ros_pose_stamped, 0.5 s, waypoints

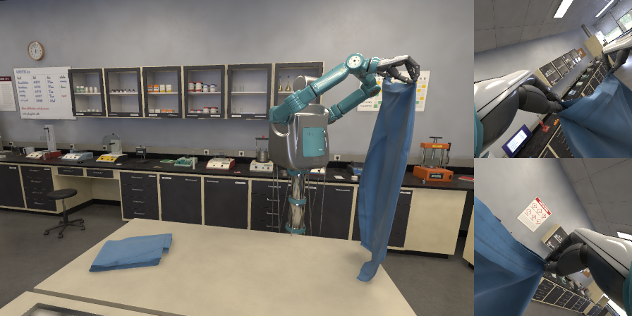R 669 -114 934, 58 33 -74, 64 38 67, 0, tips 15 37 125, 21 49 125, 4 48 125. L 474 85 998, 62 -8 -78, -78 -9 -62, 0, tips 15 -40 126, 23 -50 126, 6 -52 126. Base. Camera 1112 -1147 778, -85 49 -18, 49 87 1
right_pose: {position: {x: 0.6689, y: -0.1136, z: 0.9342}, orientation: {x: 0.462, y: 0.811, z: 0.310, w: 0.182}}
right_gripper: {position: 0.0000}
right_thumb: {thumb_x: 0.0148, thumb_y: 0.0372, thumb_z: 0.1252}
right_index: {index_x: 0.0210, index_y: 0.0494, index_z: 0.1254}
right_middle: {middle_x: 0.0039, middle_y: 0.0480, middle_z: 0.1247}
left_pose: {position: {x: 0.4738, y: 0.0853, z: 0.9975}, orientation: {x: -0.689, y: 0.644, z: -0.270, w: 0.194}}
left_gripper: {position: 0.0000}
left_thumb: {thumb_x: 0.0155, thumb_y: -0.0401, thumb_z: 0.1259}
left_index: {index_x: 0.0228, index_y: -0.0501, index_z: 0.1256}
left_middle: {middle_x: 0.0057, middle_y: -0.0518, middle_z: 0.1264}
base: {forward: 0.0000, left: 0.0000, turn_left: 0.000}

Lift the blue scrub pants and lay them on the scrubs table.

right_pose: {position: {x: 0.6830, y: -0.1007, z: 0.9686}, orientation: {x: 0.450, y: 0.801, z: 0.311, w: 0.243}}
right_thumb: {thumb_x: 0.0192, thumb_y: 0.0691, thumb_z: 0.1106}
right_index: {index_x: 0.0187, index_y: 0.0285, index_z: 0.1157}
right_middle: {middle_x: 0.0049, middle_y: 0.0395, middle_z: 0.1200}
left_pose: {position: {x: 0.4707, y: 0.0948, z: 0.9990}, orientation: {x: -0.707, y: 0.625, z: -0.267, w: 0.195}}
left_gripper: {position: 0.0004}
left_thumb: {thumb_x: 0.0188, thumb_y: -0.0742, thumb_z: 0.1103}
left_index: {index_x: 0.0183, index_y: -0.0298, index_z: 0.1160}
left_middle: {middle_x: 0.0048, middle_y: -0.0412, middle_z: 0.1203}
base: {forward: -0.0001, left: -0.0002, turn_left: 0.000}
